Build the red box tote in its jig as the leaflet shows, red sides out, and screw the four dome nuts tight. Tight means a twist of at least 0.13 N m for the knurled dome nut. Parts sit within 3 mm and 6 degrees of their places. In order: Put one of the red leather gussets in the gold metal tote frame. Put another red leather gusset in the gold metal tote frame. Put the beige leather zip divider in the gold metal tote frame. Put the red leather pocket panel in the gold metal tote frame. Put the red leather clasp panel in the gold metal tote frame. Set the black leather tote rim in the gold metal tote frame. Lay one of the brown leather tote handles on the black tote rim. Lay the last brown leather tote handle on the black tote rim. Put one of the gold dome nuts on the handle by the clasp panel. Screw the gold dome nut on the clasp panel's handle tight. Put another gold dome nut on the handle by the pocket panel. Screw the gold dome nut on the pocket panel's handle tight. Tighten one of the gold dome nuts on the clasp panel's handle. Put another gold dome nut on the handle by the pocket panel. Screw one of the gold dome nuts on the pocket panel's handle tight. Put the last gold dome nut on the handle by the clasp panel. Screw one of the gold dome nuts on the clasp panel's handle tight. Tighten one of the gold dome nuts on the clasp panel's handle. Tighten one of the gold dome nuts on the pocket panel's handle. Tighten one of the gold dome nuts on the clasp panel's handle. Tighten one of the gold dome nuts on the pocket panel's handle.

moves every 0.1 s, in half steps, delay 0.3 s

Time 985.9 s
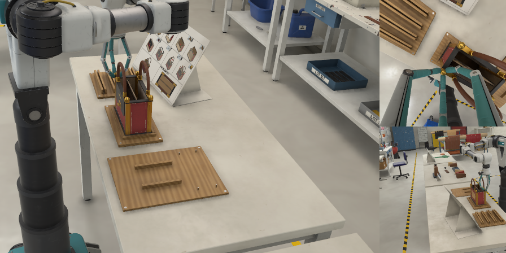C531 R446688638503600497530496405012t500488698i512508699m491506698e492603568

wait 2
R498500500502520498500
R498500500502536498500
R498500498502536498500
Rt501512495i476494491m512485493
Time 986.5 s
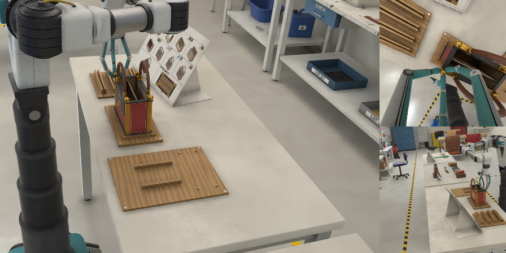C531 R446688638503600496524496403012t500488698i513507699m491506698e492604569

hold
Rt501513495i474496491
Rt501512496m515490493
R496498498
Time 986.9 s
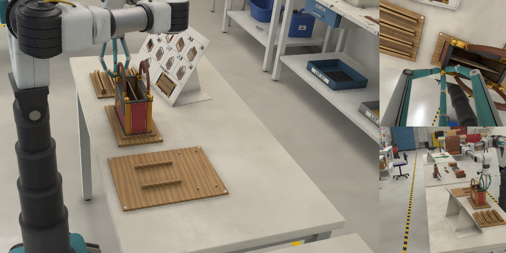C531 R447688637503600497508497400013t500488698i513505699m491506698e492604568

R496498498500510500500
R496498498502528498500t501512496i475496491m516491493e500510500
R496498498502536498500
hold
hold
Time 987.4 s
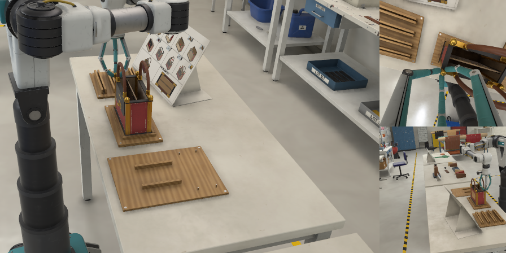C531 R447688638503600497507497400012t500488697i513506699m489503698e492604568

R496500496500506500500t501511497i473498491m516489493
Rt501511497i473499491
Rt501511497
Rt501511496i472500490
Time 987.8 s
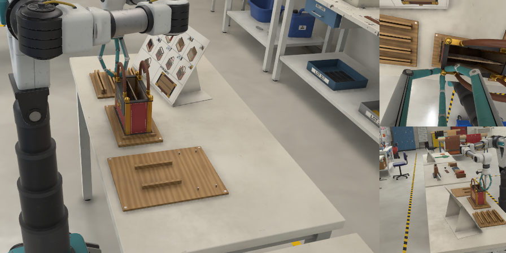C531 R447688637504600497492498400012t500489697i514504699m489505698e492605568

Rt501508497i479499493m512491495
Rt500503499i493500498m504497498
Rt500499500i501500500m499500500
Rt500499500i501501500m499501500
Rt500498500i501502500m498501500
Rt500498500i501502500m497501500
Rt500494500i504504500m494503500
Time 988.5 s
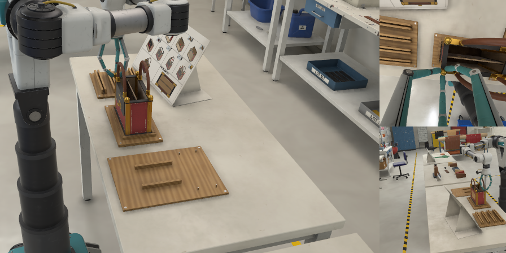C531 R447688637504600497490498400014t500488698i515504699m489506698e492605568

Rt500491501i505506500m494504501
R498498500t500493501i504505500m495504501
Rt500497501i501503500
Ri499501500
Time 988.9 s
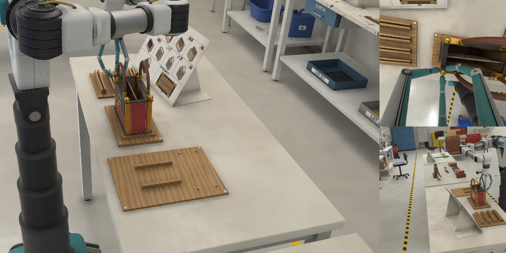C531 R447688637504600497490498401021t500484698i517506699m486507698e492605568

Rm499501500
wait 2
R498498500498452502500t500501500i498499500m502499500
R498498500496404506500t500506498i491495497m509495497
R500496500495364508500t500501500i498499500m502499500
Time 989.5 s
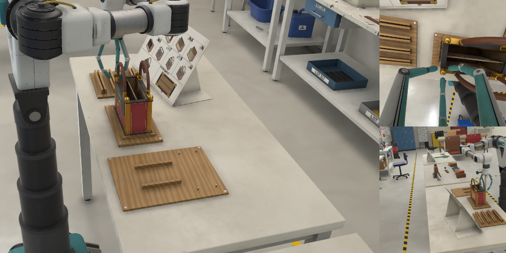C531 R447688637504600497490498401032t500478699i520512699m481511699e492605568

R500496500493358509500t500507499i492495498m508495498
R500496500494394504500t500498502i504502502m496502502
R498498500498440502500t500498501
hold
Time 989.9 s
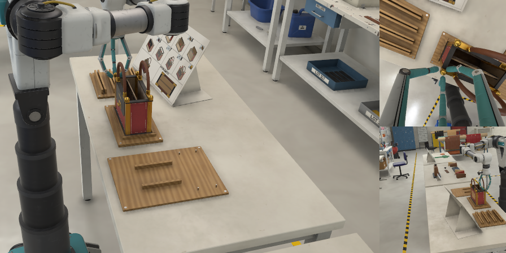C531 R446688638502600497529496405022t500481698i514509698m486508698e492604568

hold
R498498500500498500500
hold
hold
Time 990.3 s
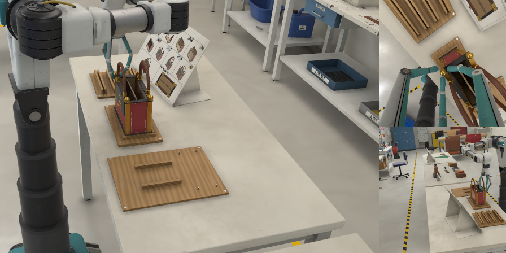C531 R445688639502600496569496428028t500479700i518510700m483510700e492604568

hold
Rt500501500i498499500m501499500
R498500500500502500500t500505499i493496498m507496498
Rt500502500i498499500m502499500
Rt500505500i496497500m504498500
R498498500500502500500i497498501m498501501
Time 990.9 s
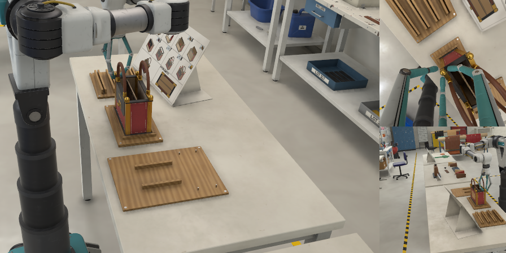C531 R445688639502600496570496428027t500480700i517510700m483510700e492604568

Rt500505500m499501500
R496498500500502500500t500502499i497498498m504498498
R496498498500502500500t500505498i492495496m510495497
Rt500503498i494497497m508496498
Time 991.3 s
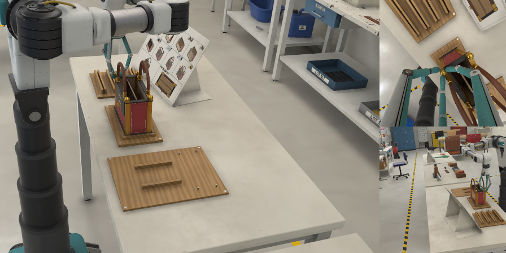C531 R445688639502600496569496428018t500485699i513507700m486508699e492604568

R498498500500502500500t500503499i492496497
R498498500t500504499i491495497
hold
Rm507499498
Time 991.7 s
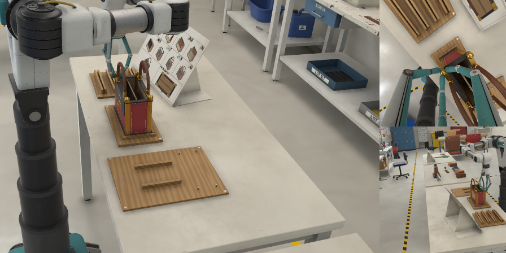C531 R445688639502600496568496427014t500487698i513507699m488506698e492604568

hold
Ri492495497m507500498
hold
Rt500507497i488492495m512497496
Ri487492495m513497496
R498498500500512498500t500507497i486492494
R498498500502528498500t500509497i484491493m515496495
R498498498502536496500t500510496i482489492m517495494
Rt500512496i480489492m519494493
Rt500509497i483492493m515495494
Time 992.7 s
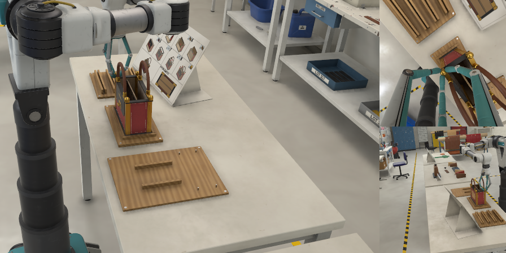C531 R445688639501600496567496426013t500488698i513506699m488505698e492604568

R498498500500504500500t500506498i485495494m511497496
Rt500508497i482494493m513495495
Rt501506498i484495494m511496496
R498498498500504500500
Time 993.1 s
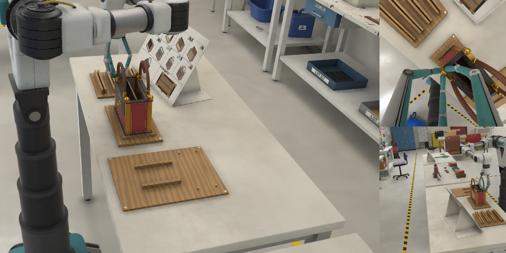C531 R446688638502600496555495416012t500488698i513504699m490506698e492604568

R498498498502518498500t501506498
R498498498502534498500
R498498498502532498500
hold
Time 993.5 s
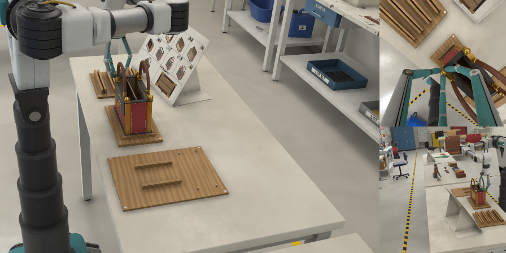C531 R446688638502600496554496416013t500488698i513505699m490506698e492604568

Rt501506498i483497494m509493496
Rt501507498i481497494
Rt501509497i479497493m511491495
Rt501511497i477496492m514490494
